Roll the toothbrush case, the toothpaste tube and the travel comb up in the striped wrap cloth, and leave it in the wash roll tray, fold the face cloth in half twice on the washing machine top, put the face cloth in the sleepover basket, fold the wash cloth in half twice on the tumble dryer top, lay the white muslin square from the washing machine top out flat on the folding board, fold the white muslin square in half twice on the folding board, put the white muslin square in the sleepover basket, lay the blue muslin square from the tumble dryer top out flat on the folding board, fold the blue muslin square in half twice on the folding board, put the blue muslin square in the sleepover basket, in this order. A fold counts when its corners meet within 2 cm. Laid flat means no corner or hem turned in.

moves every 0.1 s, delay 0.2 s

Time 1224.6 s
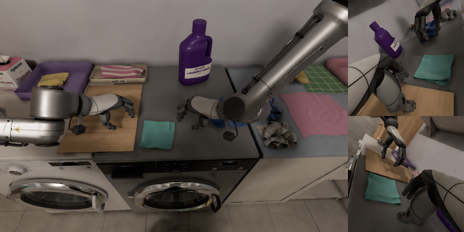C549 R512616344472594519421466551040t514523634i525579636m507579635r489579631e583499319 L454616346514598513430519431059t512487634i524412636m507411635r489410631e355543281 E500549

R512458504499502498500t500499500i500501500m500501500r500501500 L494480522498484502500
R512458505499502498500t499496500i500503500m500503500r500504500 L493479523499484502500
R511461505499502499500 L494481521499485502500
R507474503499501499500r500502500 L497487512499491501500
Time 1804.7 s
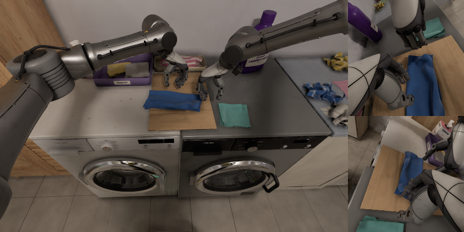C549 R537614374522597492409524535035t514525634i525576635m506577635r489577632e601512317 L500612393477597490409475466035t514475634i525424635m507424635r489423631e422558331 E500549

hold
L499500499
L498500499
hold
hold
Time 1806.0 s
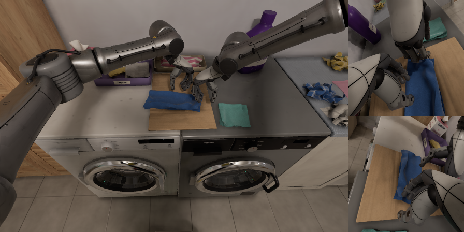C549 R532618374522597491414523546035t514525634i525576635m506576635r489577632e593509319 L507617393478597491409476466035t514475634i525424635m507424635r489423631e428561332 E500549

R491515499501503500500 L513515496
R493516501501502500500 L511516495501500499500
R494515502 L509516494
R496509501 L505510495
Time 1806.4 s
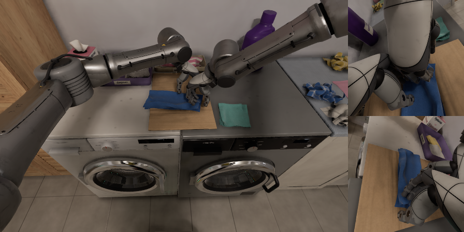C549 R526623375521597491419523554035t514525634i525576635m506576635r489577632e589512322 L513623392479597492409477466035t514475634i525424635m507424635r489423631e433564332 E500549

R497502500 Le504500500
hold
Lt500498501
hold
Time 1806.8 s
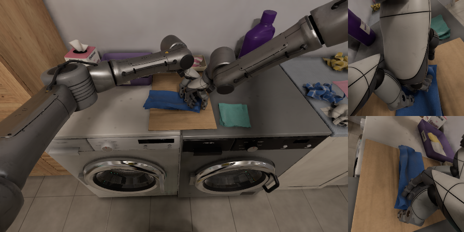C549 R525628375521598492419521555035t514525634i525576635m506576635r489577632e589516324 L516627391480598491409479466036t514476634i525424635m507424635r489423631e435566331 E500549

R498498499
R498499499 L502501497
R497501499m500499501 Lt500498500
R497501499
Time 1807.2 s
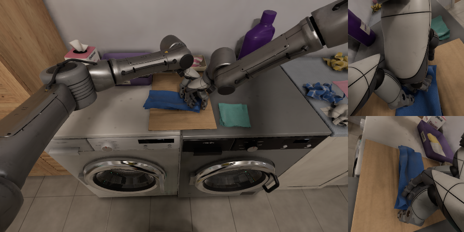C549 R525628375520598493419521555035t514525634i525576635m506576635r489577632e590517324 L516627391481598491408479466036t514476635i525424635m507424635r489423631e434566332 E500549

R498501499 L502500497
R498502498
L502501497t500498499
Ri500502501
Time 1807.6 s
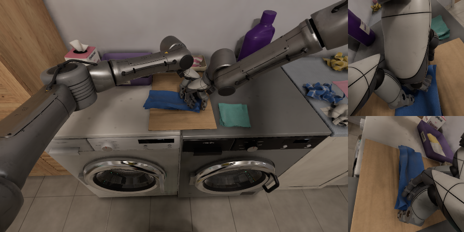C549 R525629376519598493419520555034t514525634i525575635m506576636r489577632e590518324 L516628391481598491408479466036t514475635i525424635m507424635r489423631e435567332 E500549

R498500499 L502500498t500498499
Ri501503501m500501499
Ri501504501 L502499497t500498500
hold
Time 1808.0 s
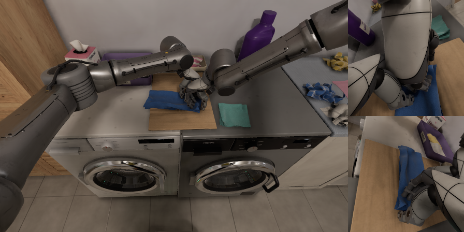C549 R525629376519598493419520555034t514525634i524574635m506575636r489577632e590518324 L516628391481598491408479466035t514475634i525424635m507424635r489423631e435567332 E500549

Ri501505501 L502500497
hold
Ri501505501
Ri501505501
Ri501506501
Lt500499501
hold
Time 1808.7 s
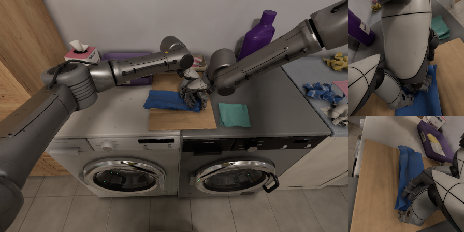C549 R525629376519598493419520555035t514525634i525575635m506576635r489577632e590518324 L516628391481598491408479466035t514475634i525424635m507424635r489423631e435567332 E500549

Ri500506501 L502500499
Ri500507501 L503500501t500499500
R498500498 L503500503
Rm500500501 L502500504
L501499504
L501499504
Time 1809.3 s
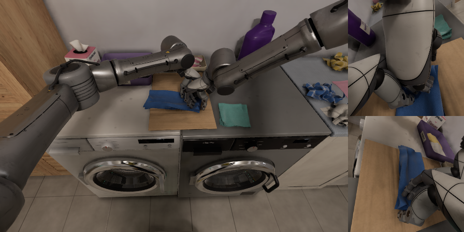C549 R525628376519598492419520555035t514525634i525576635m506576635r489577632e590518324 L517628393481598492408479466035t514475635i525424635m507424635r489423631e436567332 E500549

L501500504
R499500498i501505501m500500499 L501500505t500499499
Rr500499500 L500500505m499497501
L500500505m499495502
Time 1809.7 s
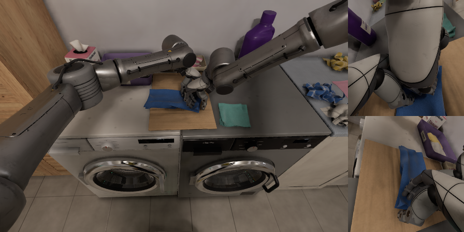C549 R525628376520598492419521555036t514525634i524578635m506576636r489577632e589517325 L517628395480598492408479466033t514475635i525424635m507427634r489423631e438566332 E500549

Ri502502500 L500499505m499494503
L500499505t500501500m500496502
Ri501501500
R500500497i501501501 L499499500m500501499
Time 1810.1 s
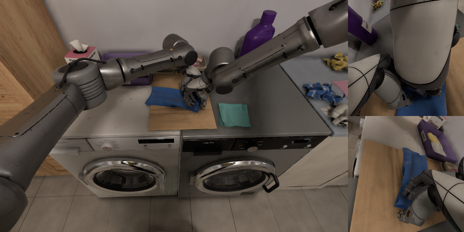C549 R524628376521598492419521555036t514525634i525579636m506576635r489576631e589517324 L517628397480598492409478466034t515474634i525424635m506423636r489423631e441566332 E500549

Ri500500501r500501500 L499499499m500502499
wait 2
Ri500499500
hold
R501496497 L498495499
R502492496 L496490500
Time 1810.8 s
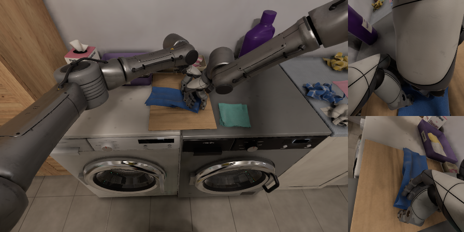C549 R524628376521598492419522554036t514525634i525577636m506576635r489577632e589517324 L518628398480598492409478466035t514474634i525424635m506424636r489423631e442566332 E500549

R502489496 L495488501
R502488495i500499499 L495488500
R502489496 L496489501
R502489496 L496489501
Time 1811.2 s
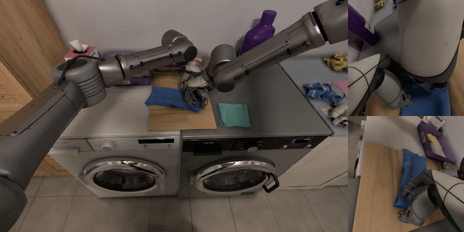C549 R525625375521597492419522554036t514525634i525577636m506576635r489577632e589515323 L516625398480598492409478466035t514474634i525424635m506424636r489423631e441564332 E500549

R501493497 L497492500
L498496499
hold
R499499498
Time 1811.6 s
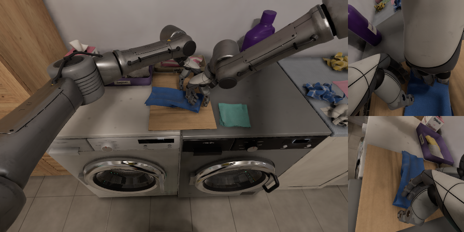C549 R526622374521597492419522554035t514525634i525576635m506576635r489577632e591512322 L515622399480598492409478466035t514474634i525424635m506424636r489423631e440562333 E500549

L498498498
R500494499500501501500 L488495496500499500500
R501488501501503503500 L477492494500497500500
R501485502501504504500 L470489493500497499500
R502485502500504504500 L469489493500497499500
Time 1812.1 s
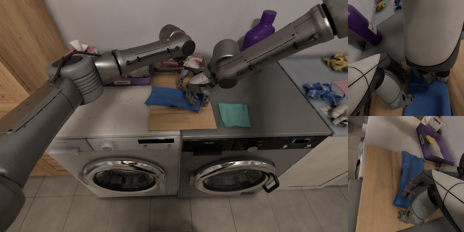C549 R526621374520598492419522555035t514525634i525576635m506576635r489577632e591511321 L513621399479598492409478465035t514474634i525424635m506424636r489423631e438562332 E500549

R502486502500504504500 L470489493500496500500
R501486503500505504500e502495497 L470489494500496500500e473494496
R498490505500504503500 L470489493500496499500e472494495
R493494508501503501500 L470489492499497499500
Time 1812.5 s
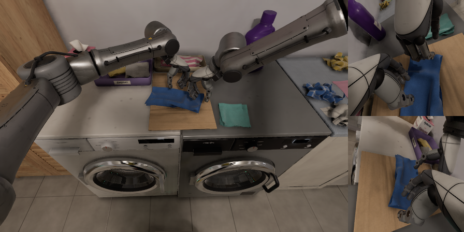C549 R527615376514599491421516560035t514525634i525576635m506576635r489577632e595509319 L501617396481598492411479460035t514474634i525424635m506424636r489423631e424561331 E500549

R491496510500503500500 L471492490499496500500
R491496510500503499500 L472495488499494500500
R491496509500502500500 L472497486500493500500
R491495509501502500500 L471497484500493500500
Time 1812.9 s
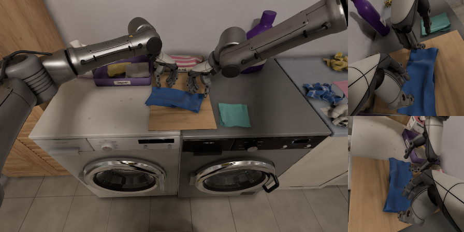C549 R525612379511599491424514564035t514525634i525576635m506576635r489577632e593508319 L489613394482598491413480455035t514474634i525424635m506424636r489423631e411559328 E500549

R492496510501503500500 L472497484499493500500
R492496509500503500500 L472498484499493500500
R492496510500503500500 L472498485500493500500
R492496509 L473498485499494500500
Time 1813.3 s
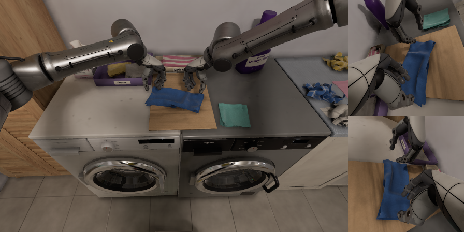C549 R521611384511599490427515567035t514525634i525576635m506576635r489577632e589509321 L477612387483598489418480446035t514474634i525424635m506424636r489423631e397560322 E500549

R495497505501501500500 L483498490499496501500e487496492
R499498501501501500500 L494499495e496495498
Le503500502
L501499499
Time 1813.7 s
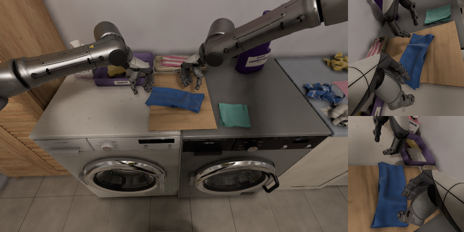C549 R519609388511599490429515569035t514525634i525576635m506576635r489577632e586510323 L467612382484598487423480440035t514474634i525424635m506424636r489423631e388559316 E500549

hold
hold
L500499499t501493501i501489501m500496501r500499500
Lt505473498i502472499m500478504r499488502
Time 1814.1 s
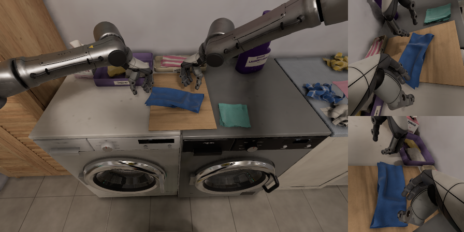C549 R518609388511599490429514569035t514525634i525576635m506576635r489577632e586510323 L466612382484598487423479439035t514474634i525424635m506424636r489423631e387559316 E500549

Lt510447487i504441485m500442497r498463500
Lt514432468i503440475m499428482r495444490
Lt511448469i501459476m498445477r494438474
Lt506475482m499474483r495460476
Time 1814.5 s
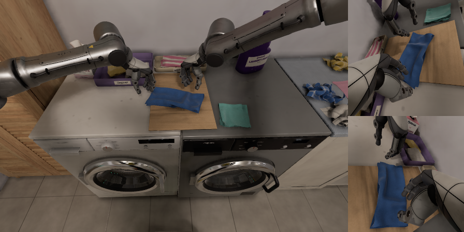C549 R518609388511599490429514569035t514525634i525576635m506576635r489577632e586510323 L466612382484598487423479439038t519448632i527391633m506396640r488407634e387559316 E500549

Li500494495m499492493r497483486
Lt500501500i501501502m500505504
Lt500502500i502511510m500546520r501524516
Lt499509500i503518514m501599502r505581517
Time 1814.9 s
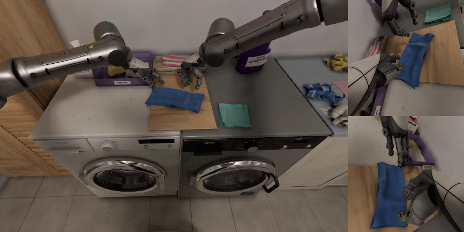C549 R518609388511599490429514569035t514525634i525576635m506576635r489577632e586510323 L466612382484598487423479439037t530399605i528349609m505341617r481347609e387559316 E500549

Lt498515498i502524516m501603452r508608476
Lt498512499i501520512m500561433r506580439
Li500513507
Lt499504501i500506502
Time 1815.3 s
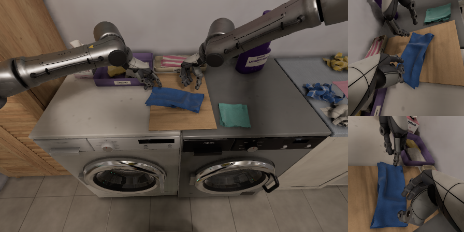C549 R518609388511599490429514569035t514525634i525576635m506576635r489577632e586510323 L466612382484598487423479439000t529406603i531367624m505442617r486430623e387559316 E500549

Lt500502499m501500496r500500493
R499500499 L500499499t500501499i500501500r500499495
R493502501500499499500 L496502500501503498500
R486504504500499498500 L491505500501506497500t500501500r500499498
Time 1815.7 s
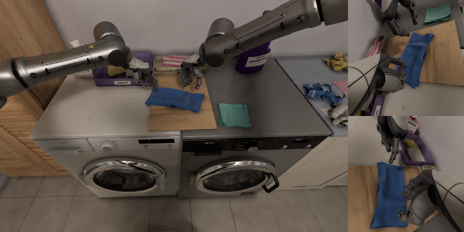C549 R518609388511599490429514569035t514525634i525576635m506576635r489577632e586510323 L466612382484598487423479439000t527414603i531381631m505456571r489461567e387559316 E500549

R480506505501498498500 L487507500502507497500
R479505506501498498500e477510509 L487507501502507497500
R480505505501498498500e476509508 L488507501502507497500
R481505505501499498500 L488507501501508497500
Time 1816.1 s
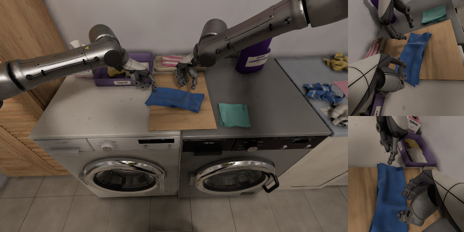C549 R513611390513599491428516568035t514525634i525576635m506576635r489577632e581512325 L463614383486598490419482444000t527414602i531381631m506456570r489460563e384560314 E500549

R481506505501499498500 L488507500501508497500
R481507505501499498500 L488508500502507497500
R481507503 L488507500502507497500
R481507501501499499500 L488507500501507497500
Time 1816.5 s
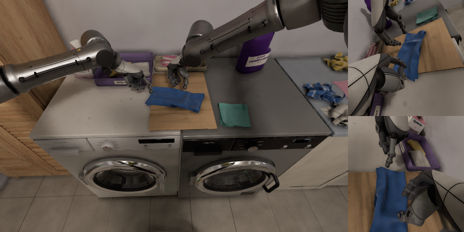C549 R505614393516598491427518566035t514525634i525576635m506576635r489577632e572515328 L458617383489599493412487454000t527415601i531381631m506456570r489460563e381562311 E500549

R481508501 L488507501501507497500
R481508501501500499500e477511504 L489507501502507498500
R481508501 L492508501501506498500
R480507501501500499500 L496510500501504498500
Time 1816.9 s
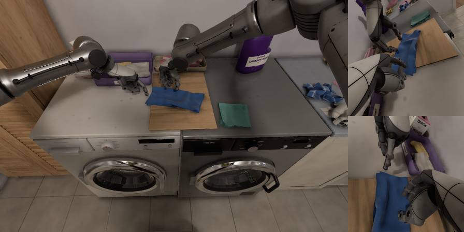C549 R497617395518598492427519566035t514525634i525576635m506576635r489577632e564519330 L453620384493600496407493463000t527415601i531381631m506456570r489460563e379564309 E500549

R483509501 L500512500
R486512501501500499500 L504513499500501500500e506505504
R491515500 L506513499
R495517500 L506512499
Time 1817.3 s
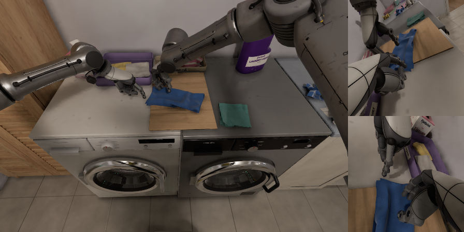C549 R489621396520598493427520566035t514525634i525576635m506576635r489577632e556523331 L451625385496600498405496469000t527415601i531381631m506456570r489460563e379567308 E500549

R498512499 L504508499
hold
L501499498
hold
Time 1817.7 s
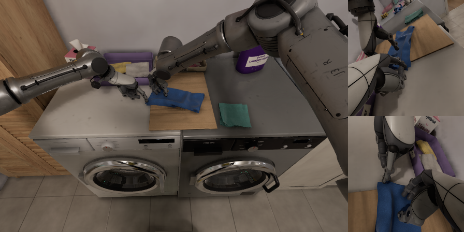C549 R485628396521598493428520566035t514525634i525576635m506576635r489577632e551529332 L452630385496600498405495469000t527415601i531381631m506456570r489460563e380569308 E500549

hold
hold
R502499499 L502499499
hold
R502498498 L502498499
